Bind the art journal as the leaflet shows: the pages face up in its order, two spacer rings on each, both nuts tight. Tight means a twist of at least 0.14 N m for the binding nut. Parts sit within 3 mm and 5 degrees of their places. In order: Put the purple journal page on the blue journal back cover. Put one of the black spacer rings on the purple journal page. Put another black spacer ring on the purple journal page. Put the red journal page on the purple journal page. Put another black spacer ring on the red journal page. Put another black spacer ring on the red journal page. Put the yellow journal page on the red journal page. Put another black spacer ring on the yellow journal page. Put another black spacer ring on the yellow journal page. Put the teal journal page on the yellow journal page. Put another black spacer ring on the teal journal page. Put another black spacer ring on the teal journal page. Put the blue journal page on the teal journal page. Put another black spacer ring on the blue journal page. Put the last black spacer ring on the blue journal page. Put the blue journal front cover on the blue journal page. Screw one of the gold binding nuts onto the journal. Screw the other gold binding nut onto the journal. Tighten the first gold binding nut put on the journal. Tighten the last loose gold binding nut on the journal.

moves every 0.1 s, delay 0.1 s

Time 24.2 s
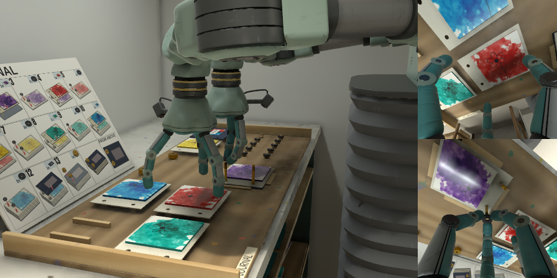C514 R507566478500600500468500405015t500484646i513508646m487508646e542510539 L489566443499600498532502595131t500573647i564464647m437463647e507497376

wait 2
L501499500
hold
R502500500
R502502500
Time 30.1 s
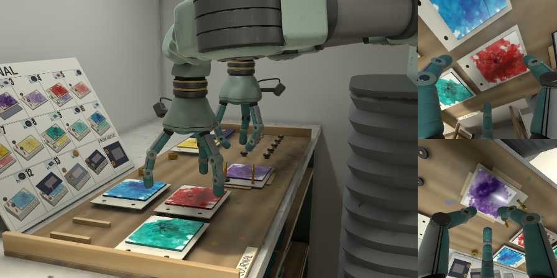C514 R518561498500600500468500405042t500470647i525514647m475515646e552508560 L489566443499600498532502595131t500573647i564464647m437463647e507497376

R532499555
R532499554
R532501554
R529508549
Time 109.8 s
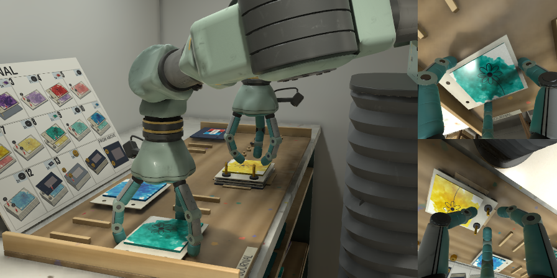C514 R522563475500600500468500405041t500472646i525514646m475514647e544513543 L481576411499600499532502595115t500565648i558468647m442469647e518499354

R507494552 L506460511
R509496562 L513463526
R509497566 L520472540i484505501
R509498566 L525485550
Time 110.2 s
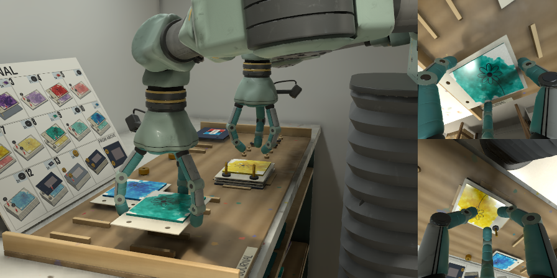C514 R524562494500600500468500405041t500472646i525514646m475514647e553511561 L483564416499600499532501595115t500565648i558468647m442468647e516493357

R509499566 L527493554
R510499566 L528497556
R510499566 L528499556m516505501
R510498567 L527499556i483504501
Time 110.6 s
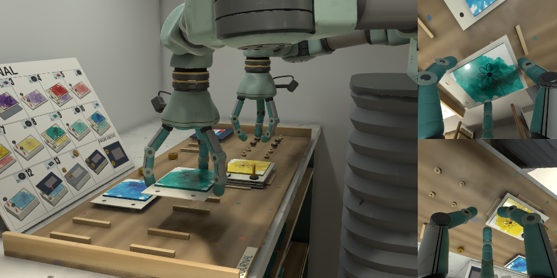C514 R527562518500600500468500405041t500472646i525514646m475514647e568509578 L492561436499600498532502595115t500564648i558468647m442468647e509494371

R510498567 L527499555
R510498567 L527498555501500500500
R510499566 L527498555m517504501
R510499565 L527498555i484505501
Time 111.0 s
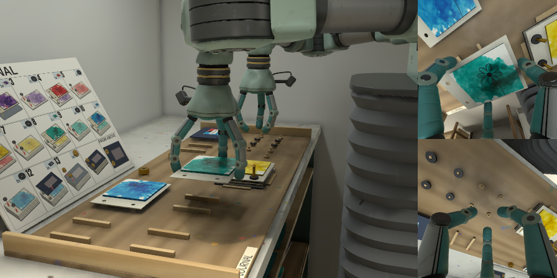C514 R531561542500600500468500405041t500472646i525514646m475514647e585506590 L502561456499600499532502595115t500564648i558468647m442468647e503496389

R510500564 L528498555501500499500
R509507561 L528499555
R508516554 L527500554i483505501
R506522536 L525502551501500500500
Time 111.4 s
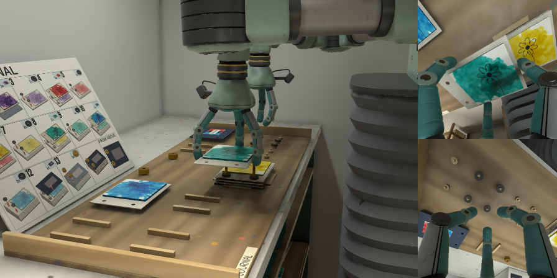C514 R534563565500600500468500405041t500472646i525514646m475514647e599504596 L512561476500600499532501595115t500564648i558468647m442468647e501497410

R503522519 L522505545
R501514505 L516509532
L510511518
L505508506
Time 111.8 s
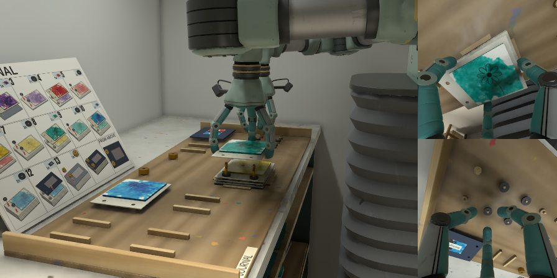C514 R535570573500600500468500405041t500472646i525514646m475514647e601507596 L519564492500600499532501595115t500564648i558468647m442468647e503500424

Lm517505501
hold
hold
Lt500495500
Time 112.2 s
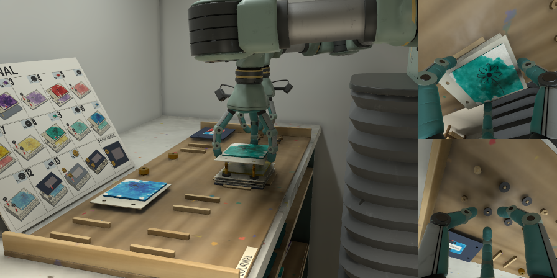C514 R535570573500600500468500405041t500472646i525514646m475514647e601507596 L520566493500600500532500595115t500564648i558468647m442468647e503501425

Lm518505501
hold
R500498498 L500499497t500495501i482505501
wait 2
Lm518504501
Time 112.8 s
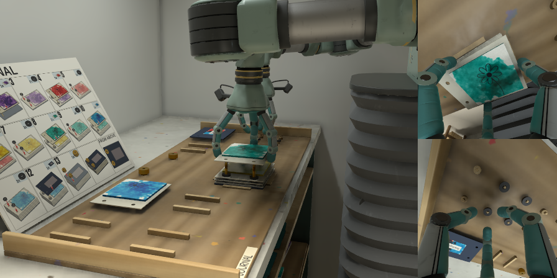C514 R535570573500600500468500405041t500472646i525514646m475514647e601507596 L520566492500600500532500595115t500564648i558468647m442467647e503501424

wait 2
R501506498 L501500499500499500500i483504501m517504501
R501513498 L501502500
R501517499 L501503500t500496500m518505501
R501516499 L501502499i482505501
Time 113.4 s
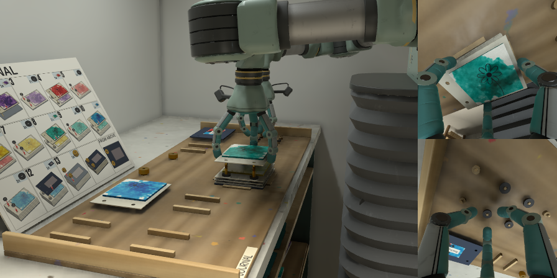C514 R535574572500600500468500405041t500472646i525514646m475514647e601509596 L520567492500600500531500595115t500564648i558467647m442467647e503501425

R501510499
hold
R500499499 Li482504501
L501499499
hold
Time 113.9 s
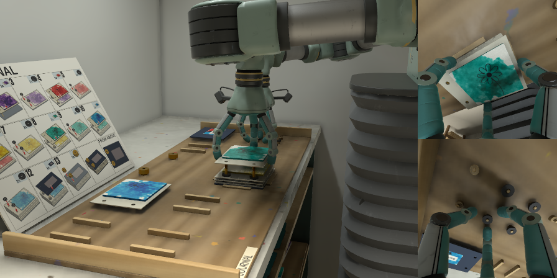C514 R535577572500600500468500405041t500472646i525514646m476514646e601510596 L520567492500600500531500595115t500564648i558467647m442467647e503502424

hold
Lm518504501
Rm499501500
hold
hold
hold
Rm498501501
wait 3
Rt500503500i497499500m503498500 L501503499
Rt500511500i490495500m510494500 L500508499
Rm510494500 L501509499
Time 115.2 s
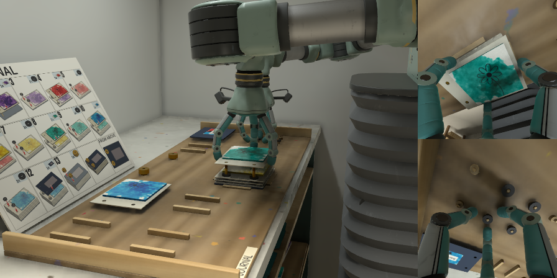C514 R535577573500600500468500405035t500475646i522513646m477513647e601510596 L520568492500600500531500595115t500564648i558467647m442467647e503503425

Rt500511500i490494500m511494500 L501506499i482503501
Rt500502499i497498498m504498498 L501503499
Rt500505498i493496497m507496496
Rt500505498i493496497m507496496
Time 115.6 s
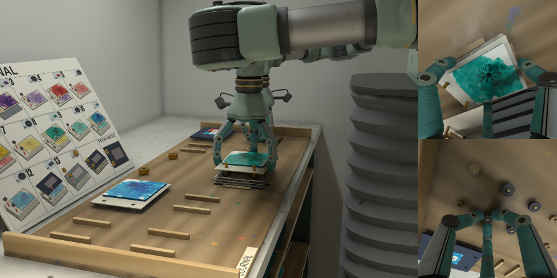C514 R535577573500600500468500405016t500484645i514508645m486508645e601511596 L520571492500600500531500595115t500564648i558467647m442467647e503504425

hold
Lt500497500
hold
L500503499
L500508499
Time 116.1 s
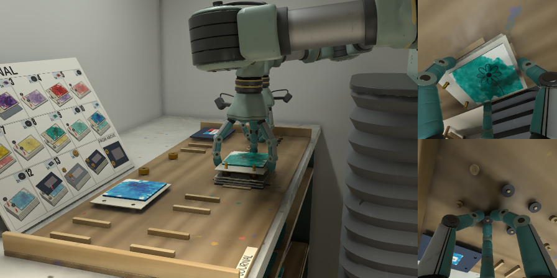C514 R535577573500600500468500405014t500485646i513507646m486508645e601511596 L520571492500600500531500595115t500564647i558467647m442467647e503504425

L500508499t500497501
hold
hold
Lm518503501
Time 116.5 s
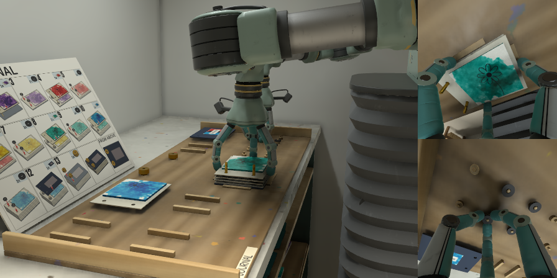C514 R535577573500600500468500405014t500485646i513507646m486508645e601511596 L519573492500600500531500595115t500564648i558467647m442467647e504506425

hold
Lt500498500i487504501m513504501
Lt500499500i496501501m505501501
Lt500501500i501500500m499500500
Lt500502500i502499500m498499500
Lt500504500i502498500m497498500
Lt500505500i503497500m497498500
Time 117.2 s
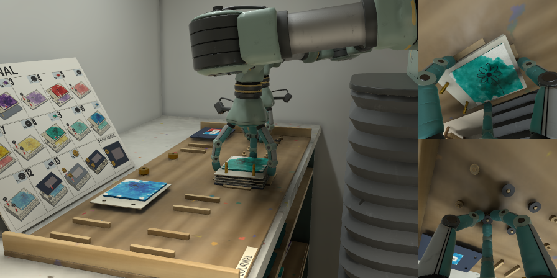C514 R535577573500600500468500405014t500485646i513507646m486508645e601511596 L519573492500600500531500595121t500566648i560466647m440466647e504506425

Lt500506500i503497500m497498500
Lt500505499i502499500
Lm499499500
hold
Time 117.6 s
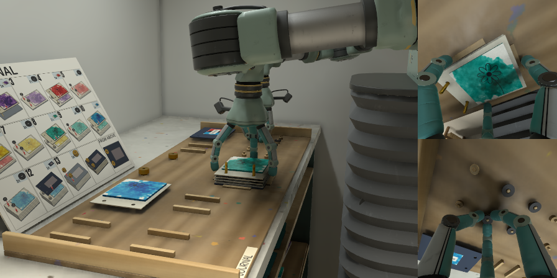C514 R535577573500600500468500405014t500485646i513507646m486508645e601511596 L519573492500600500531500595130t500573647i563464647m437464647e504506425

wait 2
R501497499 L501498499
R501491499
R500481498i493497496m506498498 L501497499
R499467493 L501491499e500500500
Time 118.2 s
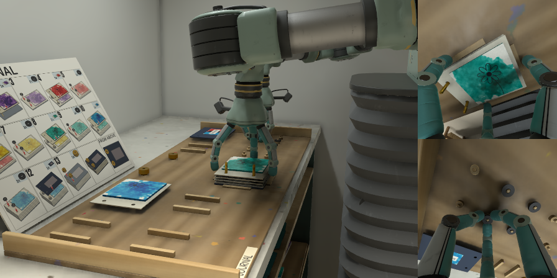C514 R535576573500600500468500405014t500485646i513507646m486508645e601509596 L519573493500600500531500595130t500573647i563464647m437464647e504506425

R497457485 L500482499
R492462468 L494471496
R487474452t500503499i495499498m505497498 L486464492
R484487441t500502499i496499499m504498499 L471472483
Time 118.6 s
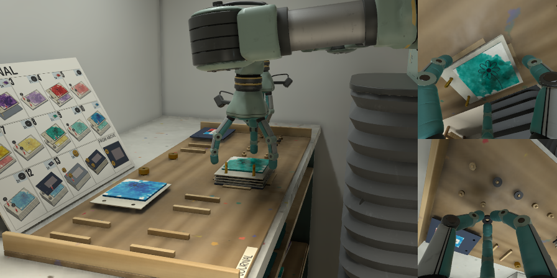C514 R533563566500600500468500405014t500485646i512507645m486508646e595504595 L518566492500600500531500595130t500573647i563464647m437464647e503500423

R483494437 L458484475
R483498435m505498498 L451494470
R483498435 L449497469
R483499435 L450499469499500501500
